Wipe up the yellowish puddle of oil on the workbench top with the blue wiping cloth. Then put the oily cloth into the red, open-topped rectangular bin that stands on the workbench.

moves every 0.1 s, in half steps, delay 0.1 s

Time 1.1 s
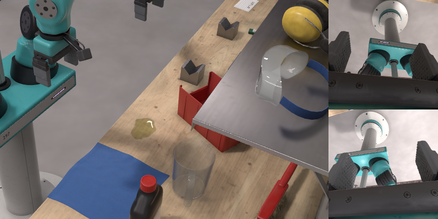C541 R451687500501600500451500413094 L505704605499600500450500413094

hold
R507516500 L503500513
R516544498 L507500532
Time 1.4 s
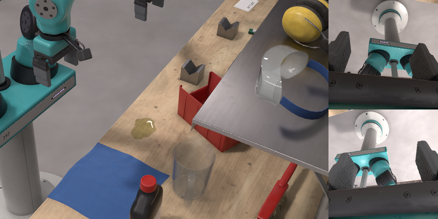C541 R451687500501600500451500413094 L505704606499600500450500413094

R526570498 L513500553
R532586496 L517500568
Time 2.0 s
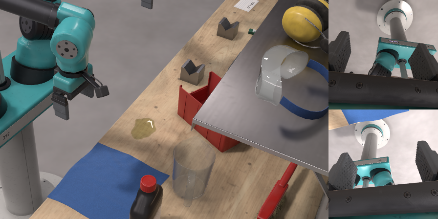C541 R462715499500600500451500413094 L510704625499600500450499413094

R538598496 L507500530
R538600496 L503498513
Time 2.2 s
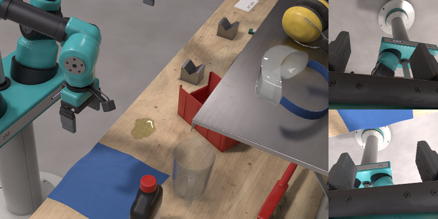C541 R466725498500600500451500413094 L511704630499600500450499413094

R538600496500498500500
R538600496 L500500500
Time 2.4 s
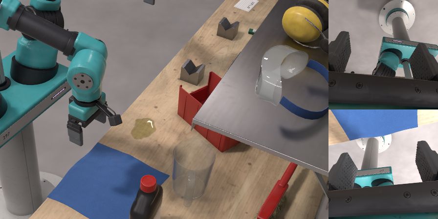C541 R469733498500600500451500413094 L511704631499600500450500413094

R536600498
R535596496
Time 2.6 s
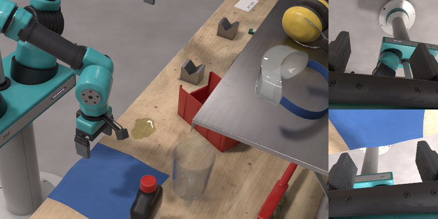C541 R474747498500600500452500412094 L511704631499600500450500413094

R534596494
R530596497
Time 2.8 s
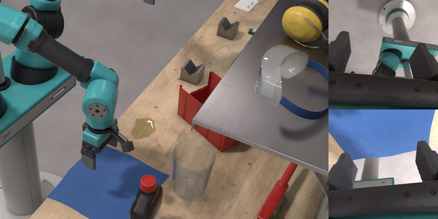C541 R478758497500600500452500412094 L511704631499600500450500413094

R524584499
R517564499
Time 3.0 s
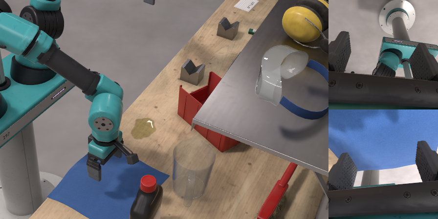C541 R481768497500600500452500412094 L511704631499600500450500413094

R510540500
R504516499
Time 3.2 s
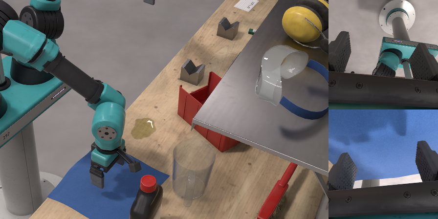C541 R483775497500600500452500412094 L511704631499600500450500413094

hold
hold
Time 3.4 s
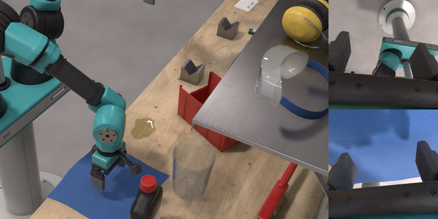C541 R483776497500600500452500412094 L511704631499600500450500413094

R500502500
R500524500
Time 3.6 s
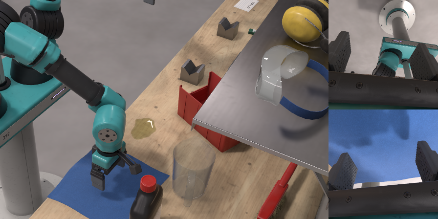C541 R483776497500600500452500412094 L511704631499600500450500413094

R500546500
R498550501
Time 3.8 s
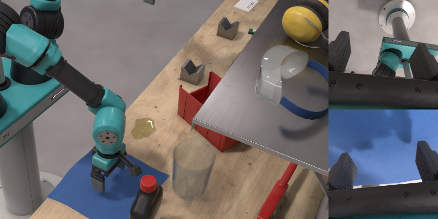C541 R483779497500600500452500412094 L511704631499600500450500413094

R498540501
R500534500
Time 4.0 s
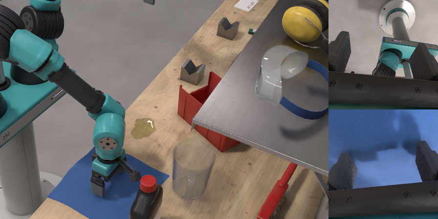C541 R483784497500600500452500412094 L511704631499600500450500413094

R500526500
R500526500
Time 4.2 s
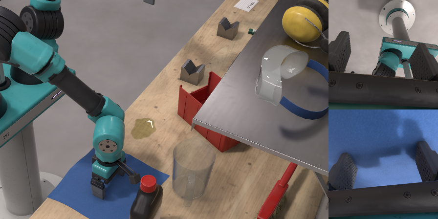C541 R483786497501600500452500412094 L511704631499600500450500413094

hold
hold
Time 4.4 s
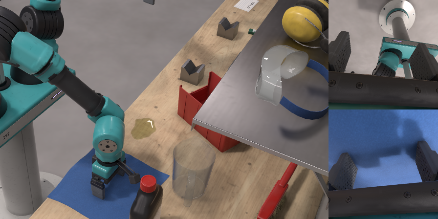C541 R483786497501600500452500412094 L511704631499600500450500413094

R500516500
R500508500501500502490
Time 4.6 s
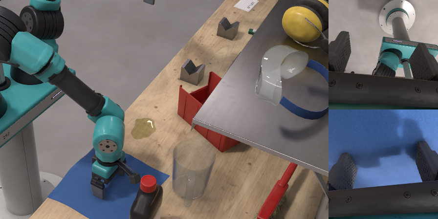C541 R483786497500600500452500412094 L511704631499600500450500413094

R500506500501500502490
R500506500500500500490
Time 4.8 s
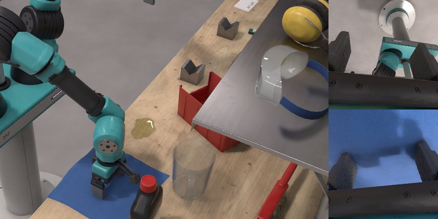C541 R483786497500600500452500412094 L511704631499600500450500413094

R498506501500500500490
R498506501500500500490
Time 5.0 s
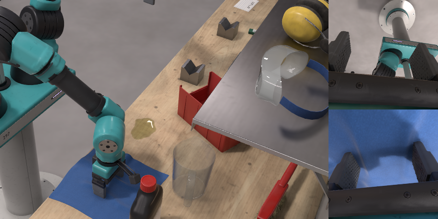C541 R483786496500600500452500412079 L511704631499600500450500413094

R498506501501500502490
R500506500501500502490
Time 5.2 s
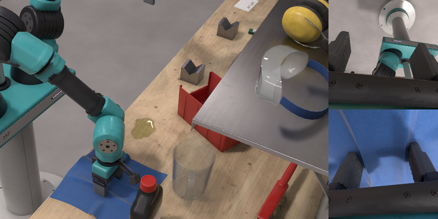C541 R483786497500600500452500412070 L511704631499600500450500413094

R500506500500500500490
R500506500500500500490
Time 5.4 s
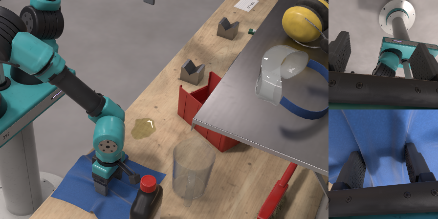C541 R483786496500600500452500412060 L511704631499600500450500413094

R498506501501500502490
R500506503501500502490
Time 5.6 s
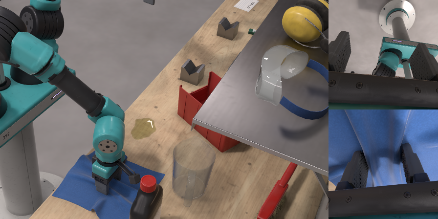C541 R483786496500600500452500412055 L511704631499600500450500413094

R500506503500500500490
R500506500500500500490
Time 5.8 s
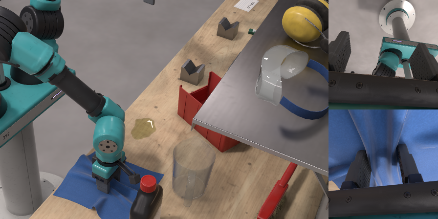C541 R483786497500600500452500412041 L511704631499600500450500413094

R500506500501500502490
R500506500501500502490
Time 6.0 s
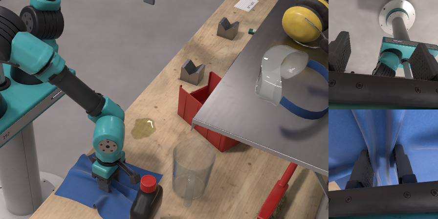C541 R483786497500600500452500412035 L511704631499600500450500413094

R498506501500500500490
R498506501500500500490
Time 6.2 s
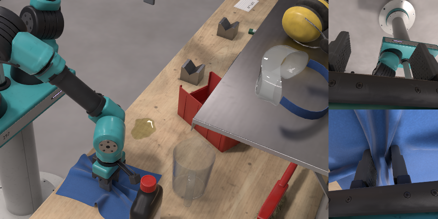C541 R483786496500600500452500412021 L511704631499600500450500413094

R498506501501500502491
R500506500501500502492
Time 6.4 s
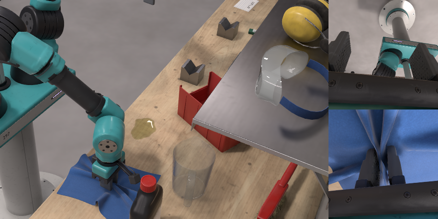C541 R483786496500600500452500412012 L511704631499600500450500413094

hold
R500506503500500500495
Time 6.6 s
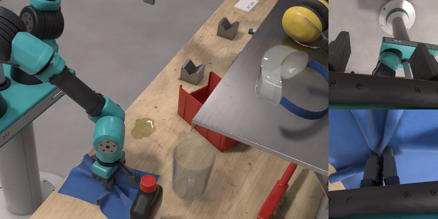C541 R483786496500600500452500412006 L511704631499600500450500413094

hold
hold
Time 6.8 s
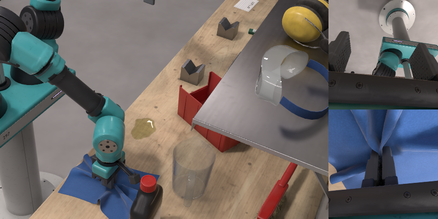C541 R483786496500600500452500412003 L511704631499600500450500413094

R500506500
hold
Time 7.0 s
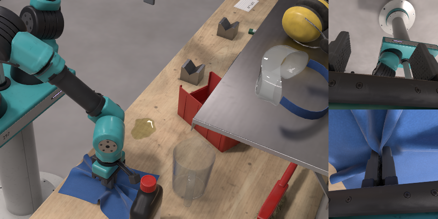C541 R483786497500600500452500412003 L511704631499600500450500413094

hold
R509502528
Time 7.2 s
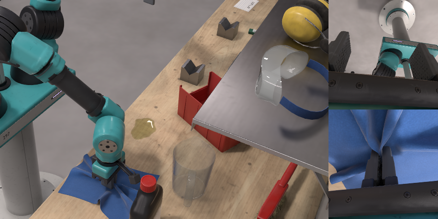C541 R483786497500600500452500412003 L511704631499600500450500413094

R521500557
R528500577
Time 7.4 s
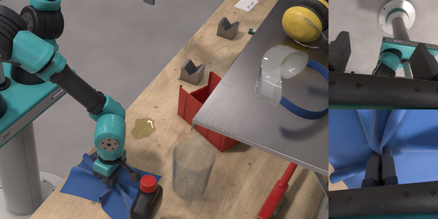C541 R484786498500600500452500412003 L511704631499600500450500413094

R529500581
R532500584
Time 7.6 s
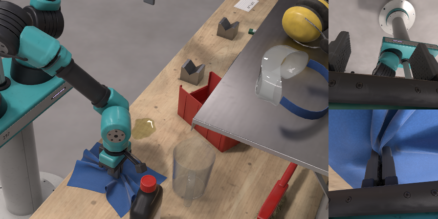C541 R487786507500600500452500412003 L511704631499600500450500413094

R533500586
R532500584
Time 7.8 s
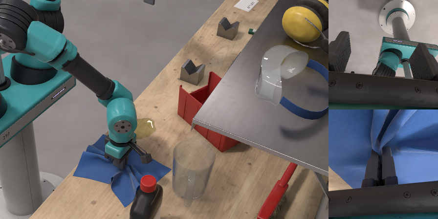C541 R491786518500600500452500412003 L511704631499600500450500413094

R530500583
R529500581
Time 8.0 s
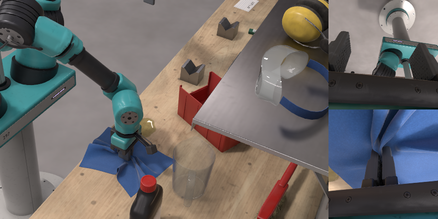C541 R494786525500600500452500412003 L511704631499600500450500413094

R530502578
R526502571
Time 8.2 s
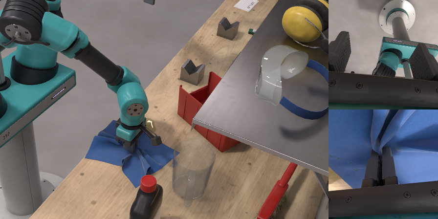C541 R497786534500600500452500412003 L511704631499600500450500413094

R524502565
R522504561
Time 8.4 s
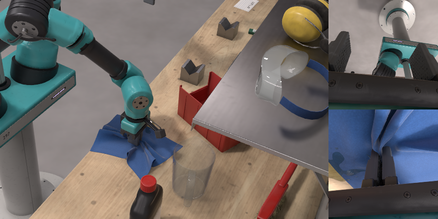C541 R500786542500600500452500412003 L511704631499600500450500413094

R522504561
R523504560
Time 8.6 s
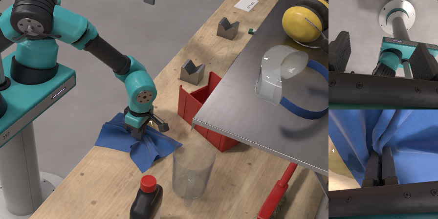C541 R503786551500600500452500412003 L511704631499600500450500413094

R523504560
R522504561
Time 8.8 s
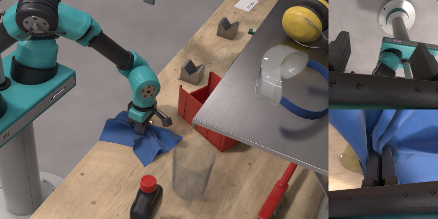C541 R505786555500600500452500412003 L511704631499600500450500413094

R522504561
R516504561
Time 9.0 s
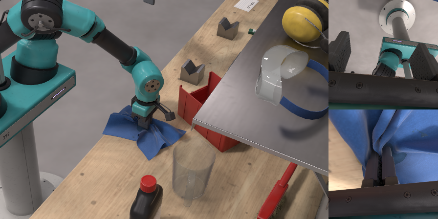C541 R508786564500600500452500412003 L511704631499600500450500413094

R508504560
R480504540
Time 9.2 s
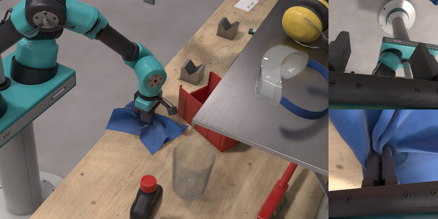C541 R510786570500600500452500412003 L511704631499600500450500413094

R452504516
R440504493
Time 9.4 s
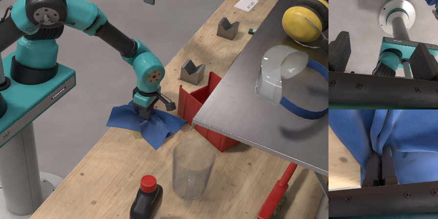C541 R507786574501600500452500412003 L511704631499600500450500413094

R443504478
R452504461
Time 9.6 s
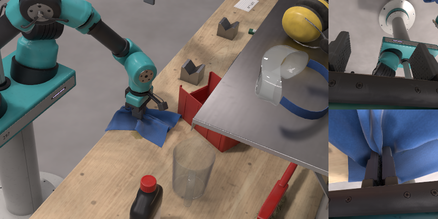C541 R500786573501600500452501412003 L511704631499600500450500413094

R462504446
R468504439
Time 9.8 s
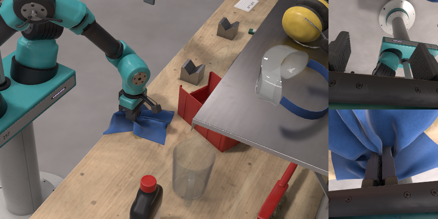C541 R496786569501600500452501412003 L511704631499600500450500413094

R473504435
R483504432
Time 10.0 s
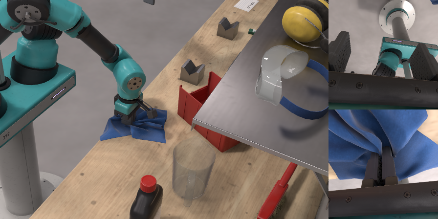C541 R494786564501600501452501412003 L511704631499600500450500413094

R498504431
R512504433
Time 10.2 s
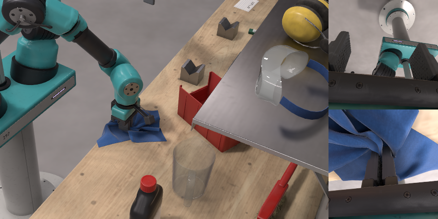C541 R492786555500600501452501412003 L511704631499600500450500413094

R523504437
R536504448
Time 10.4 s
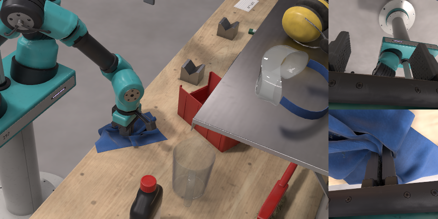C541 R493786550500600501452501412003 L511704631499600500450500413094

R551504461
R559504478
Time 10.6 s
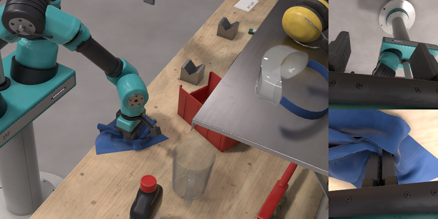C541 R498786544500600500452500412003 L511704631499600500450500413094

R564504494
R564506511
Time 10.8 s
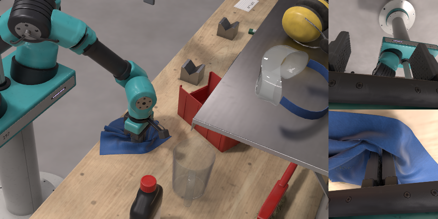C541 R504786542500600500452500412003 L511704631499600500450500413094

R559504525
R552506536
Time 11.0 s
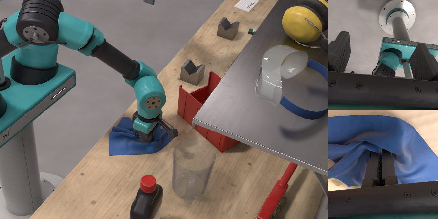C541 R511786544500600500452500412003 L511704631499600500450500413094

R547506545
R537506552
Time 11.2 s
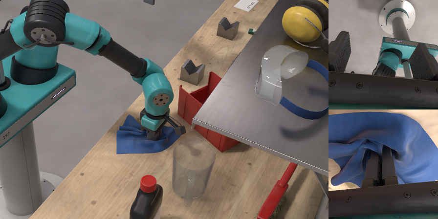C541 R516786548500600500452500412003 L511704631499600500450500413094

R528506557
R516506561
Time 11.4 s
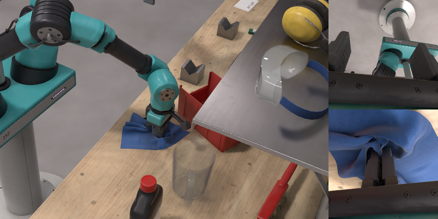C541 R520786554500600500452500412003 L511704631499600500450500413094

R504506565
R487506563
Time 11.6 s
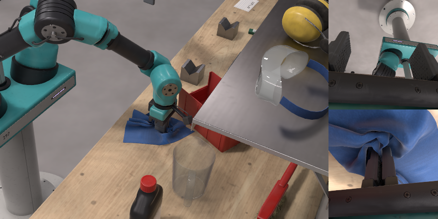C541 R521786559500600500452500412003 L511704631499600500450500413094

R474504558
R463504554
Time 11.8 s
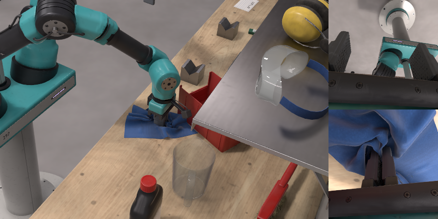C541 R521786566500600500452500412003 L511704631499600500450500413094

R454504545
R445504530
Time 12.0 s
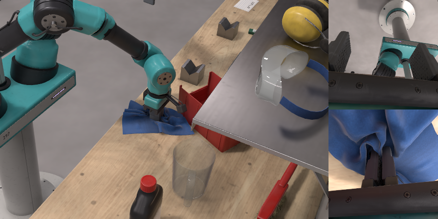C541 R516786573501600500452500412003 L511704631499600500450500413094

R438504515
R436504496
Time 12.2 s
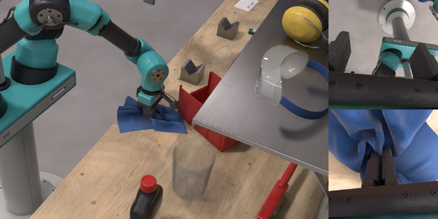C541 R511786576501600500452500412003 L511704631499600500450500413094

R437504477
R445504461
